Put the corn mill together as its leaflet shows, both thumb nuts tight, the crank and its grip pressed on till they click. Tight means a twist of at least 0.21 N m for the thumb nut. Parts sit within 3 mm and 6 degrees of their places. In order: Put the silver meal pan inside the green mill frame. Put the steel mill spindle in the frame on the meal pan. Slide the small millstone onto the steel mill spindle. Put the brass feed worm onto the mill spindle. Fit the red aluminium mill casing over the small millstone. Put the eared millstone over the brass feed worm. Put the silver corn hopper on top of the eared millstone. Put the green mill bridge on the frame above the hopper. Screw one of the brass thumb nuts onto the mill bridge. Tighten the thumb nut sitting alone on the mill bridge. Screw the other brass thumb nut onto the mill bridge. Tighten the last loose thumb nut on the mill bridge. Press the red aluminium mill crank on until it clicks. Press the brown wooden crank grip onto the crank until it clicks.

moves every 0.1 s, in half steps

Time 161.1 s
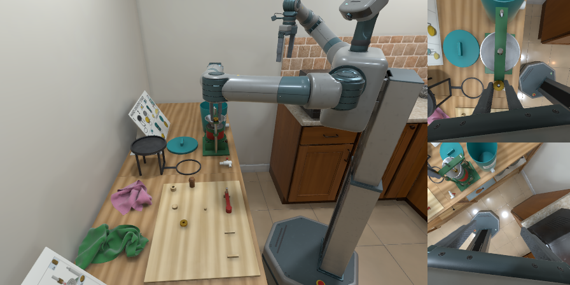C531 R597567592500600500563500577128e655529646 L500636541500600500596500528043e501564456

Re496502497 L498498498500374502500e501496504
L500498498502362500500e500494502
Re494506499 L502496498502358500500
L503498496500358500500
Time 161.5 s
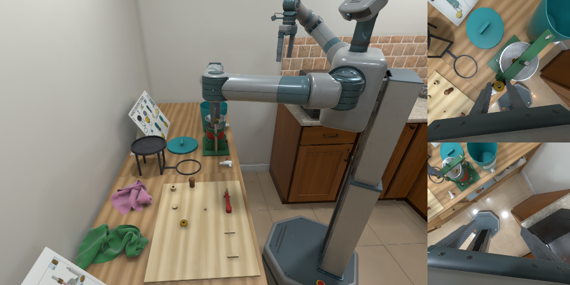C531 R597567592500600500563500577128e655528646 L500636542500600500550500587040e501563456

L503500496500356500500
L501498496500356500500
L501498496500356500500e500496500
L503498496500356500500
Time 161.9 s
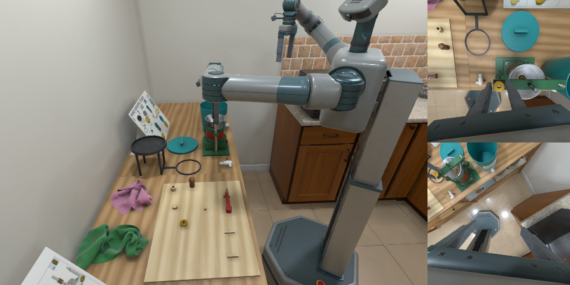C531 R597567592500600500563500577128e655529646 L500636541500600500471500596040e501563456

L503498496502356500500
L503498496502356500500
L501498496500358500500
L500498498500358500500
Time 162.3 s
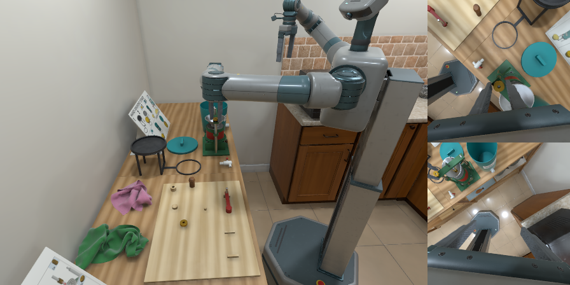C531 R597567592500600500563500577128e655528646 L500636541500600500411500546040e501563456

Re496502497 L500498498500356500500e501496506
L502498498500356500500
L502498498500356500500
L502496498500358502500
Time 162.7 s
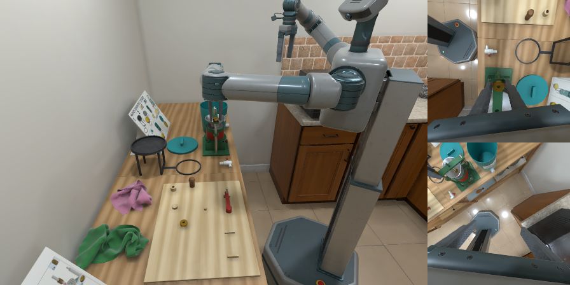C531 R597567592500600500563500577128e655528646 L500636541500600499406500467040e501562456

L500496498500358502500
L500498498500356502500
L500498498502356500500
Re496502499 L501500496502356500500e500496502
